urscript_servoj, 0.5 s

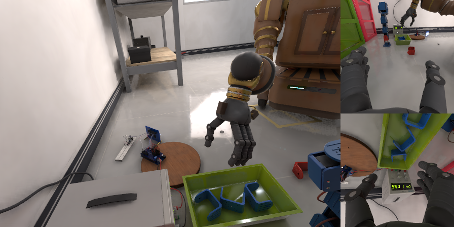R joints 38 -9 80 -12 -91 -66, 731 -175 179, 44 -5 -89, 37 92 13, 92, tips 0 -56 145, 23 54 147, 0 54 147, -23 54 147. L joints -51 64 108 12 42 110, 368 328 137, 71 -70 -7, -70 -70 -10, 126, tips 0 76 145, 23 -74 147, 0 -74 147, -23 -74 147. Torso joints 5. Camera 1079 -48 493, -67 -58 -46, -62 78 -10
servoj([0.6565, -0.1629, 1.3955, -0.2092, -1.5954, -1.1470]) # right
rq_move(69) # right
set_thumb([0.000, -0.056, 0.145]) # right
set_index([0.023, 0.054, 0.147]) # right
set_middle([0.000, 0.054, 0.147]) # right
set_ring([-0.023, 0.054, 0.147]) # right
servoj([-0.8916, 1.1101, 1.8815, 0.2168, 0.7416, 1.9282]) # left
rq_move(0) # left
set_thumb([0.000, 0.076, 0.145]) # left
set_index([0.023, -0.074, 0.147]) # left
set_middle([0.000, -0.074, 0.147]) # left
set_ring([-0.023, -0.074, 0.147]) # left
set_torso([0.005])

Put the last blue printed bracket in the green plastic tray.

servoj([0.6591, -0.1626, 1.3907, -0.2102, -1.5973, -1.1469]) # right
rq_move(68) # right
set_middle([0.000, 0.054, 0.146]) # right
servoj([-0.8980, 1.1163, 1.8839, 0.2296, 0.7425, 1.9167]) # left
